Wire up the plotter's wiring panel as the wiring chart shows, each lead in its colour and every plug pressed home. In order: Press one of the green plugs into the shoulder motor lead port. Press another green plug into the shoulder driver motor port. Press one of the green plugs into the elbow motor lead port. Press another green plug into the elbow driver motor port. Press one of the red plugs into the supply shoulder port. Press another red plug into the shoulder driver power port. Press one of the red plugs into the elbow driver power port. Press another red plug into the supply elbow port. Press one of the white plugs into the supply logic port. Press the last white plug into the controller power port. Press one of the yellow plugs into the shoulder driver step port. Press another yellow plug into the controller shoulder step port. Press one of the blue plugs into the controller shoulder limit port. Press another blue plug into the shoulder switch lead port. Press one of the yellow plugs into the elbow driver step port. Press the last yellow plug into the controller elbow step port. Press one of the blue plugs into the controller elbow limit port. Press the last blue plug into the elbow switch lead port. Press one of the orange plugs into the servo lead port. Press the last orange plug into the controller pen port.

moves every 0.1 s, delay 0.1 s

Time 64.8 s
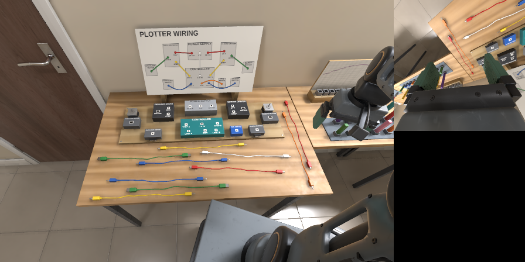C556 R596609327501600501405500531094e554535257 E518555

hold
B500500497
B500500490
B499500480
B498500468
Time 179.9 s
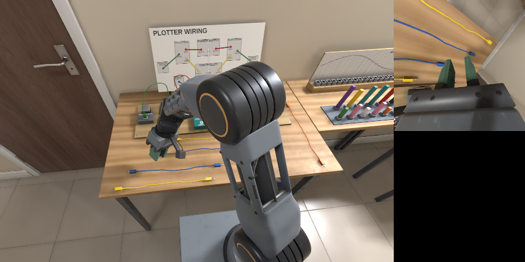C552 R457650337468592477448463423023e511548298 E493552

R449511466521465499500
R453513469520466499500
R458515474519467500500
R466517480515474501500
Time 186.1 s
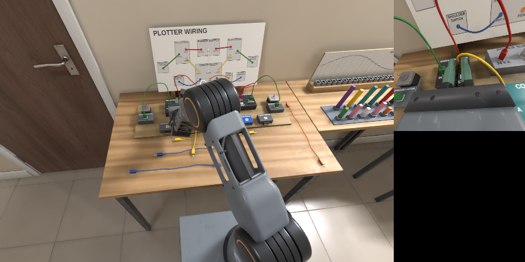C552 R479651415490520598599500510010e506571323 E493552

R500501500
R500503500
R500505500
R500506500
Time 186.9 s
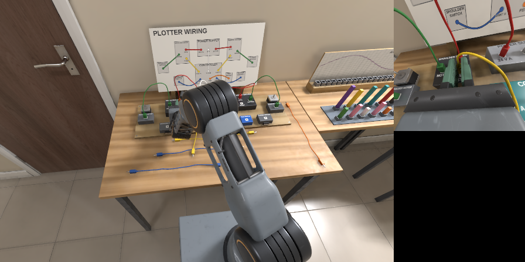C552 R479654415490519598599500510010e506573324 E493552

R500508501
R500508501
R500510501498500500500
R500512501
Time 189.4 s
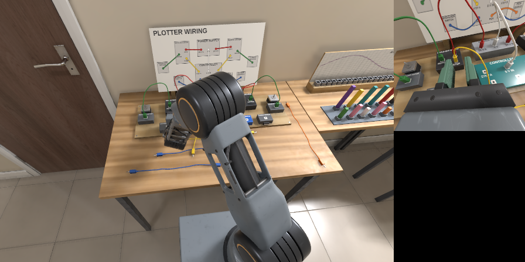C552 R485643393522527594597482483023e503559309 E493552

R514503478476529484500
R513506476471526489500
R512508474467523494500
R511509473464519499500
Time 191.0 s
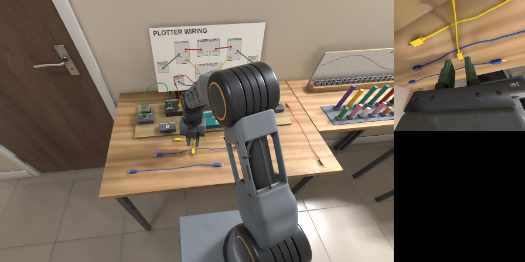C552 R495662362499598480600500491023e518555314 E493552

hold
R500500500
hold
R500501500500500500497
R500506500
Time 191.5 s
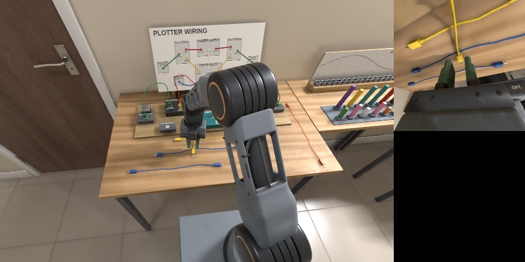C552 R496663362499598481600500491023e518556314 E493552

R500512500
R500516500
R500517500500499500500
R500513500
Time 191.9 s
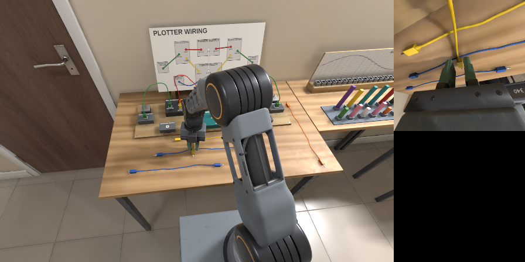C552 R495670362499598480600500492020e517559317 E493552

R500509500
hold
hold
R500501500500500501479
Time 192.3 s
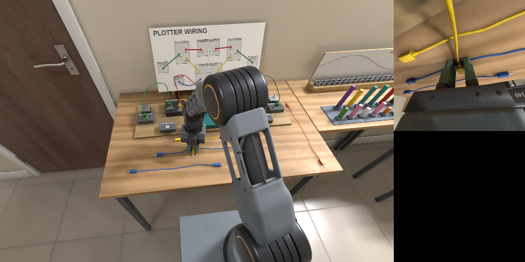C552 R495672362499598480600500492020e516560318 E493552

hold
R500500500500500500500
hold
hold
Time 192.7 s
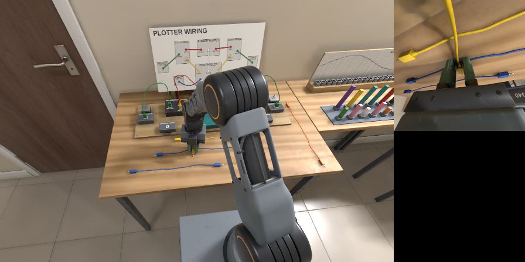C552 R495672362499598480600500492011e516560318 E493552

hold
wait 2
R499494501
R499486503500500499500
R499473508500502494500
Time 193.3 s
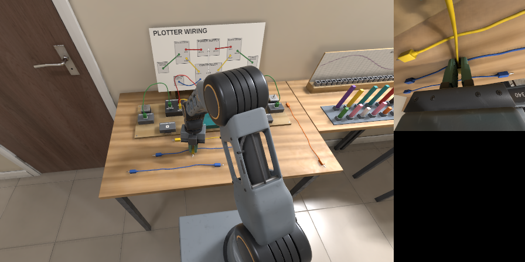C552 R495670362499598480600500492010e517559317 E493552

R498464512500504487500
R497464516502506480500
R496470520505507474500
R496479523509508472500
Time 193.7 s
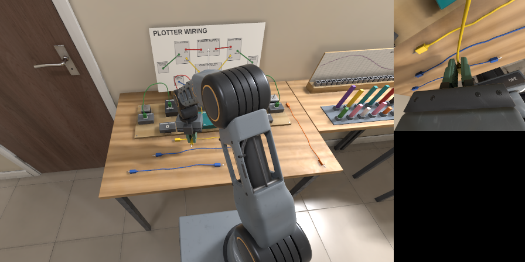C552 R494656368518597482597479485010e513558315 E493552

R495486524513507473500
R497491523517506475500
R498493523520505477500
R500495522523503479500
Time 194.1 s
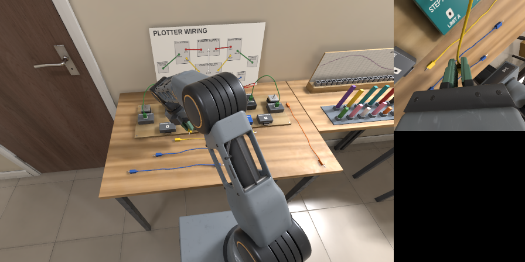C552 R493650377552585496580450467010e504565317 E493552

R501496521525502482500
R503496520527500485500
R505496520528498488500
R507498520529497491500
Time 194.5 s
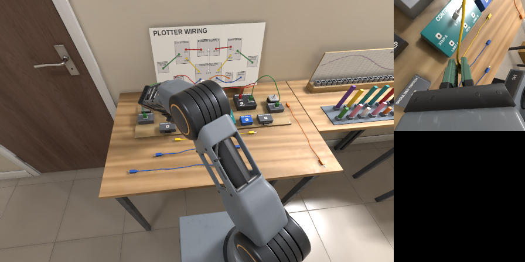C552 R494648386572566523566448446010e499569316 E493552

R508499519530495494500
R509499518530493496500
R509500517529492499500
R509502517528491501500
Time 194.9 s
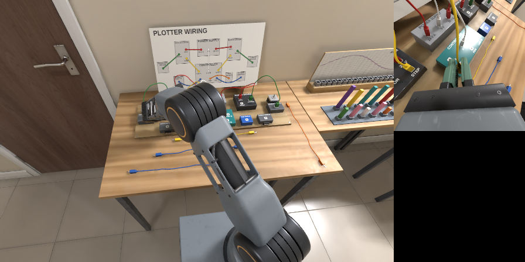C552 R497647394573543552566469432010e498569317 E493552

R508504515527490503500
R507506512521490504500
R506508510515492504500
R504510507509496502500
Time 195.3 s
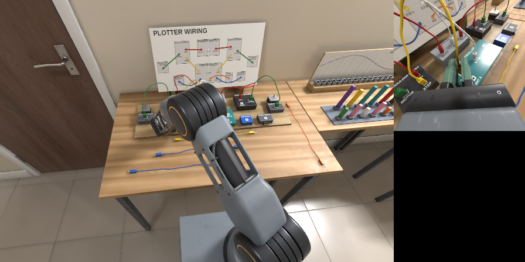C552 R501649400563524574576496435010e499572319 E493552

R502510503
R501507501
hold
hold
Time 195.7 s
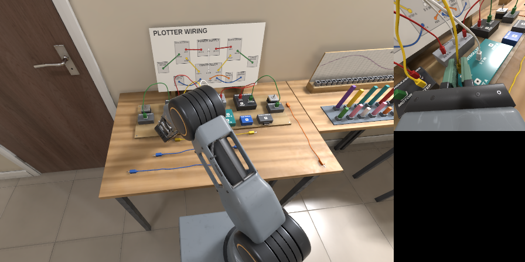C552 R501652402562520576578500437010e499574321 E493552

hold
R500501500
R501502500
R501504500499500501500
R500505499
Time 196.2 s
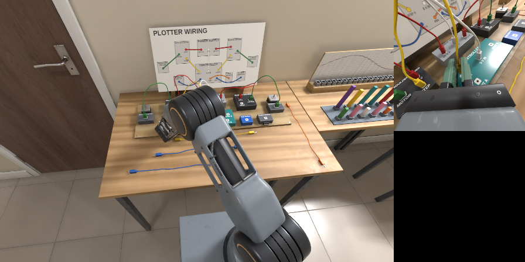C552 R502653402562521576578500437010e499575321 E493552

R500505499
R500505500
R500504501
R500505501
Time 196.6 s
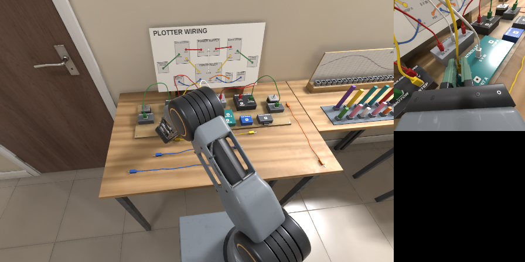C552 R501655402562521576577500437010e498576322 E493552

R500507501
R500508501
R500507501
R500509501
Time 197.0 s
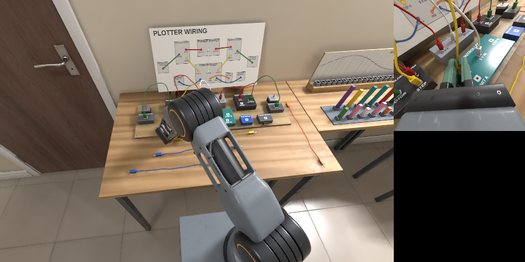C552 R501656402562520576577500437010e498577323 E493552

R500510501498499501500
R500511501
R500510501498500502500
R501512501
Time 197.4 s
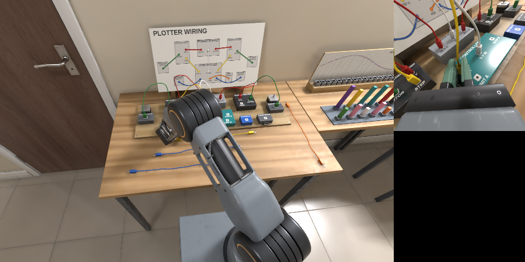C551 R501657402562521576578500437010e497578323 E493552

R501513501497500502500
hold
hold
R500507501498500501500
R500501501500501500513
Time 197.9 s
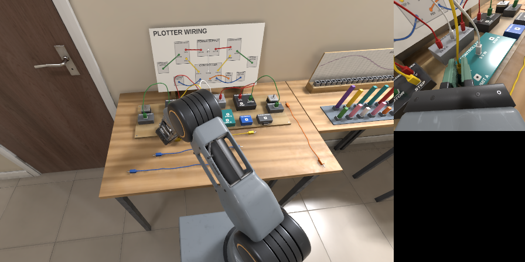C552 R501657402562521576577501437010e497578323 E493552

R500500501
hold
hold
hold
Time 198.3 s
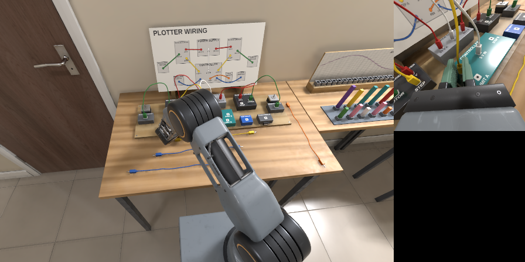C552 R501657402563521575577501436023e498578322 E493552

hold
R500499499
R496498495
R491496489499500501500
R485491481495504505500
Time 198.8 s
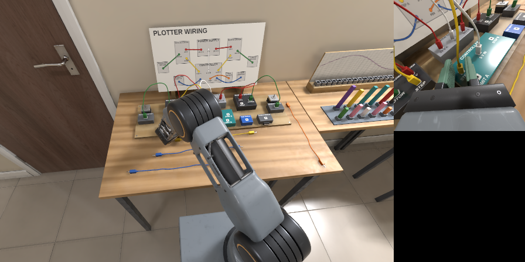C552 R500657400562521575577501436023e497577321 E493552

R483486475489509510500
R484483475483515517500
R486483477478518524500
R481486476477518529500
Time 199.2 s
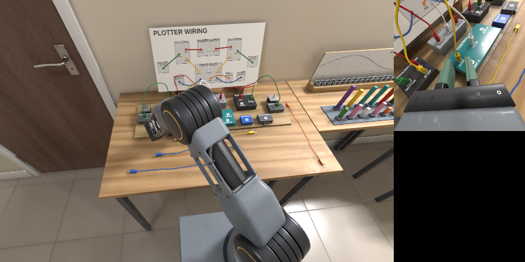C552 R493650389566552555563501422023e498566313 E493552

R473489470478517531500
R462495461480517533500
R454499454482516533500
R449503450485514531500
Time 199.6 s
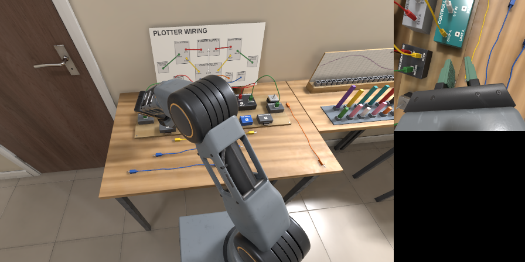C552 R481647376546585525545502411023e502558307 E493552

R448505449489512527500
R448508448491512525500
R449510450492512524500
R451514453493513523500
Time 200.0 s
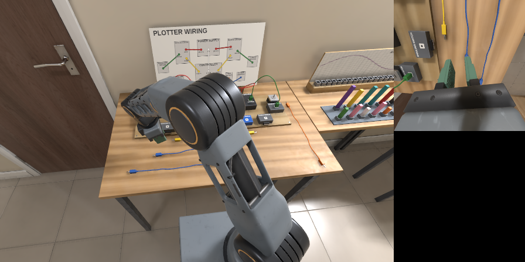C552 R459650355512599506528502404023e502553300 E493552

R454518456494513523500
R463522465495511519500
R474524476497508514500
R486521488498505508500
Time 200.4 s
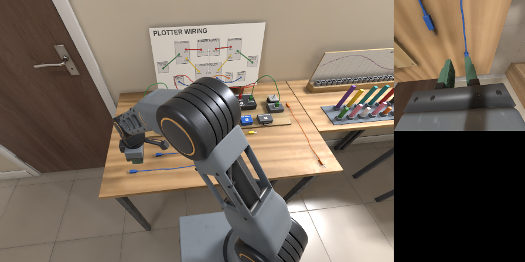C552 R440659338482598499510501400023e498554297 E493552

R494515494
R499508498500500501500
hold
hold
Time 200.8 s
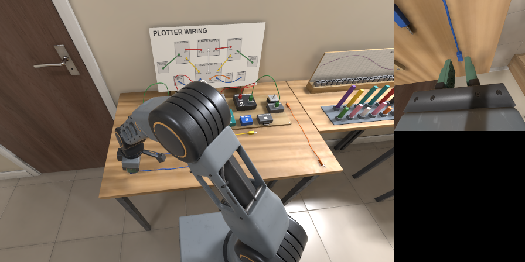C552 R439663336479598499508501400023e496555298 E493552

hold
R500506500500500500497
R500513500
R500517500
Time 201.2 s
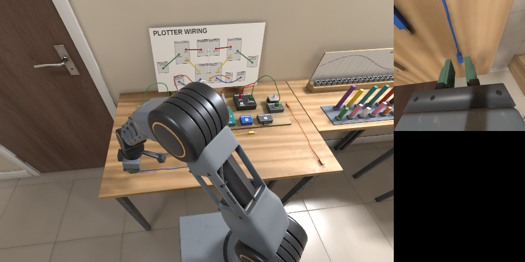C552 R439666336479598499508500400023e495557299 E493552

R500517500
R500513500
R500508500
hold
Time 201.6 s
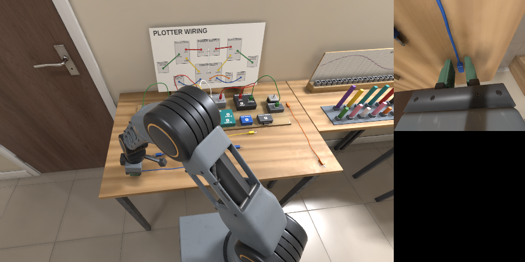C552 R438671336479598499508501400023e493560300 E493552

R500501500
hold
R500500500500500500479
hold
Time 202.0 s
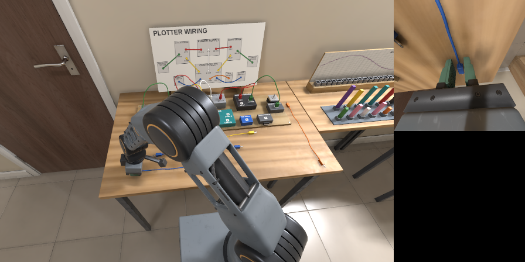C552 R438672336479598499508501400011e493560301 E493552

hold
hold
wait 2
R501493501
R503485502
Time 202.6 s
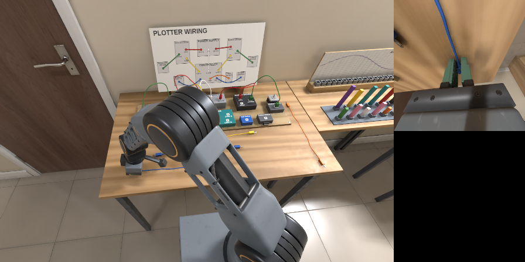C552 R438671336479598499508501400010e493559300 E493552

R509472505500498496500
R516461509500495492500
R524453515501492488500
R532450520501491485500
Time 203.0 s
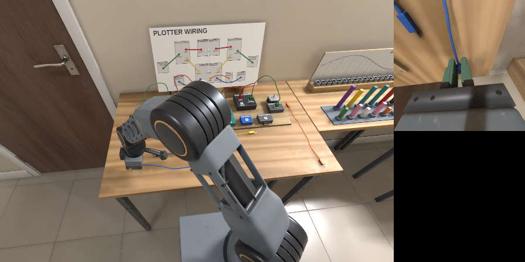C552 R443658339486599498513500401010e500552297 E493552

R537450524502491483500
R540451526503490482500
R544456529504489479500
R546463532506489476500
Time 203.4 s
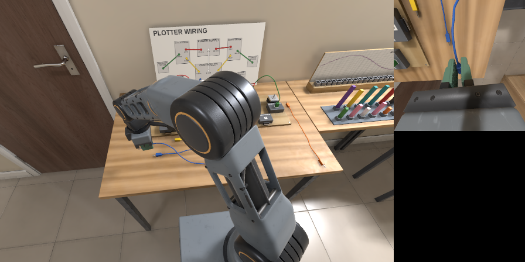C552 R462635351514599503529498404010e507548295 E493552

R546477533508489474500
R544490534510488473500
R540507534511487473500
R536520533513487474500
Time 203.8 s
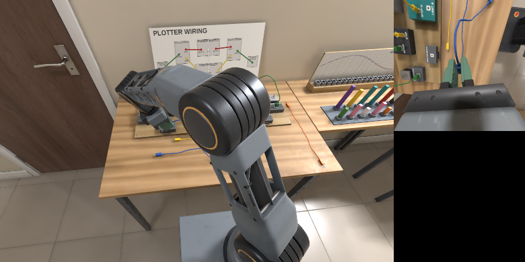C552 R480630365548586520544496410010e507549298 E493552

R533527532515486475500
R530527532516486476500
R528524532517485477500
R525520531518484479500
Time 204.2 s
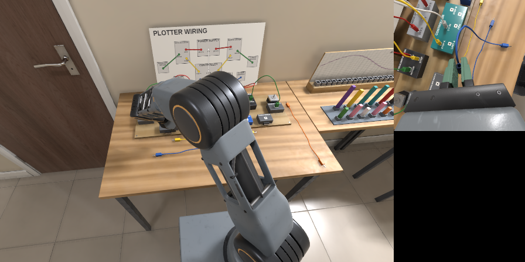C552 R492640376566561543557497418010e502557305 E493552

R523515531519484482500
R521513530519484484500
R517514525515486488500
R513517519510490492500
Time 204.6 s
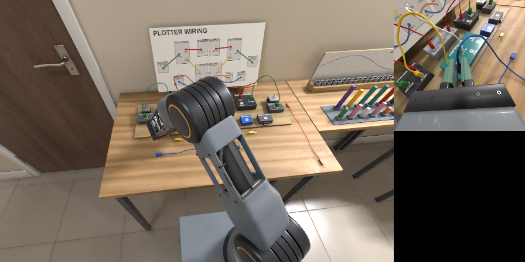C552 R502646389565529570573500432010e500565314 E493552

R507516511505494496500
R504514505502498498500
R501508501
hold
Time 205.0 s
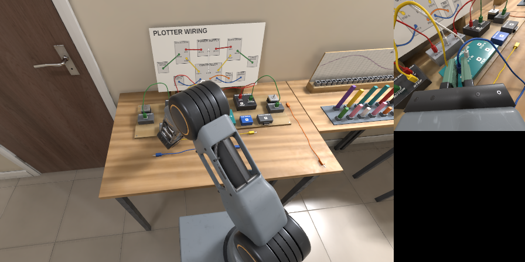C552 R505652393562520576578500437010e499570318 E493552

hold
hold
R500501500
R501503499
R501505499
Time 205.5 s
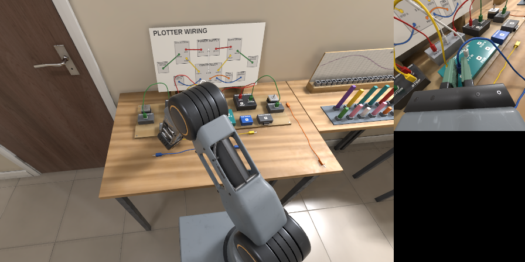C552 R505652393562520576578500437010e499570318 E493552

R500506500
R500505501
R500505500
R500506500
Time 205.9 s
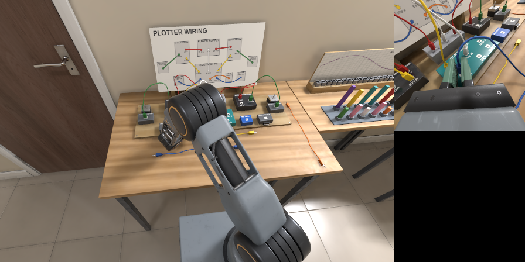C552 R505655393562520576577500437010e499572319 E493552

R500507500
R500508500
R500507500
R500508500499500501500
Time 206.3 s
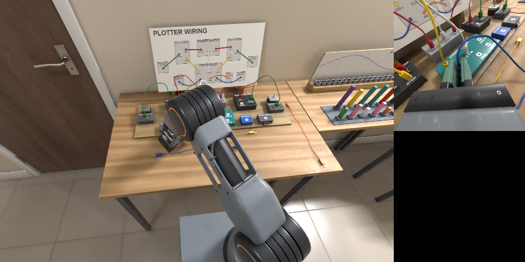C552 R505656393562519576577500437010e498574320 E493552

R500510501498500502500
R500512501497499502500
R500510501
R500511501497499502500
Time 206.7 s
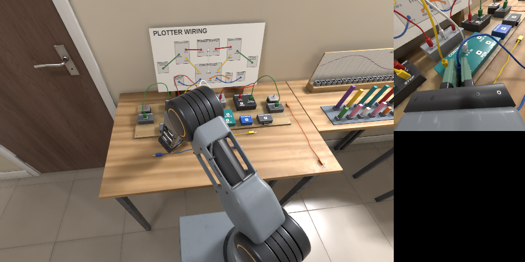C552 R505658394562520576577501437010e498574321 E493552

hold
hold
R500506501498500501500
R500501500500501500513
R500500500
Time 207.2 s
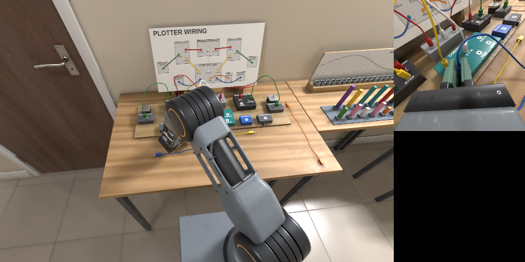C552 R505657393562520576577501436010e498574320 E493552

hold
hold
hold
hold
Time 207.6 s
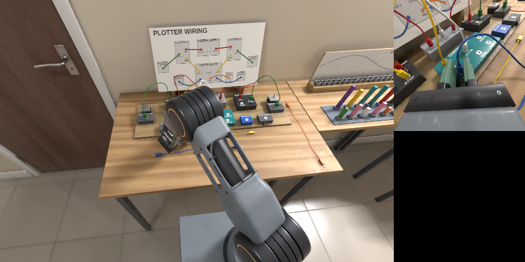C552 R505658393562520576577501436023e498574320 E493552

hold
R496498495
R492496489499501500500
R487492482493505498500
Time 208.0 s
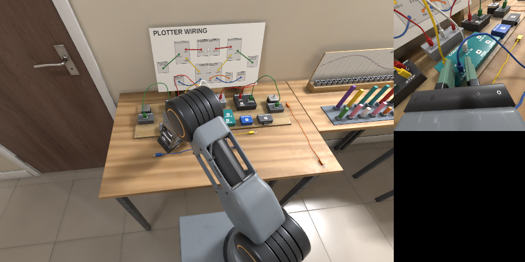C552 R503657391563521575577501436023e497573319 E493552

R485488478485509496500
R487486478475514495500
R491486481468518496500
R495486483463518499500
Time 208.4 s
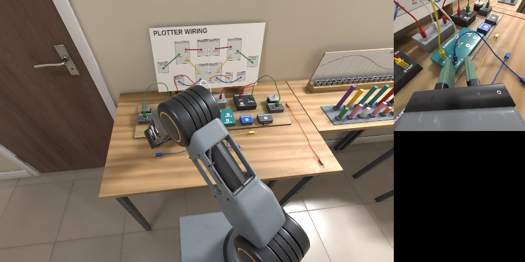C552 R498651381578541547561469427023e495568313 E493552

R498486483460515504500
R503488480460512511500
R509490477462510517500
R516492473465507523500
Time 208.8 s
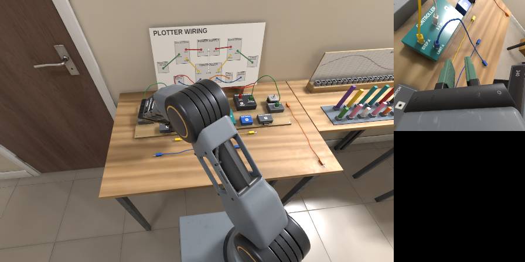C552 R500646372572569504559442444023e502563313 E493552

R523493469469504528500
R532494464475501533500
R539497460480498536500
R542502459488496538500
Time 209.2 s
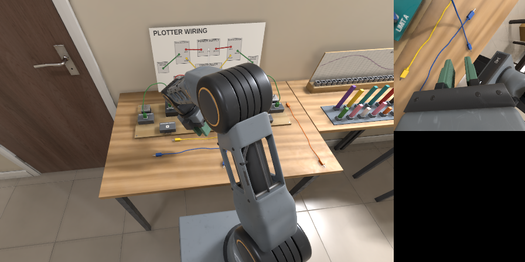C552 R513644357532592477584461463023e519550306 E493552

R540508462496495538500
R532515471502495531500
R521520481505496521500
R511520490503498511500
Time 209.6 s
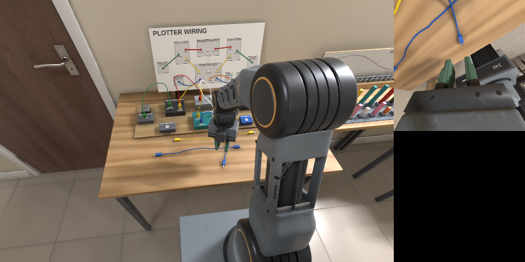C552 R525651346495598481595498469023e533542296 E493552

R505515496501499504500
R501508499
hold
hold
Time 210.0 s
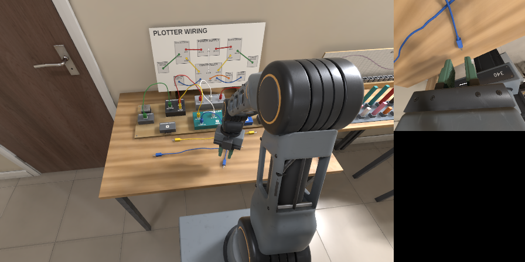C552 R526654345494598481595500469023e534543297 E493552

hold
R501506502500500500497
R502512503
R503518505500499500500
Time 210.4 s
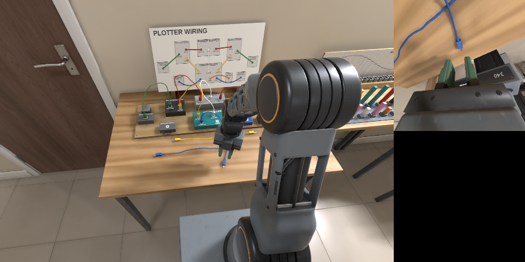C552 R526657346494598481595500469022e534544300 E493552

R503521506500498500500
R503523506500496500500
R503522505500495500500
R502520503500496500500
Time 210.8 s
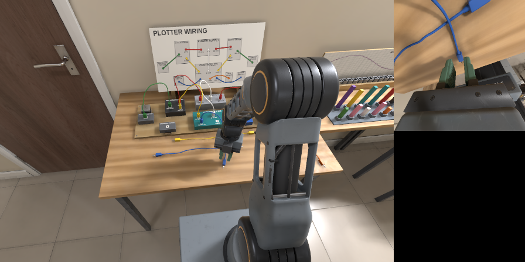C552 R528666348495598480597500474020e534549308 E493552

R501517502501497500500
R500512500
R500507499
R500503500500500500500
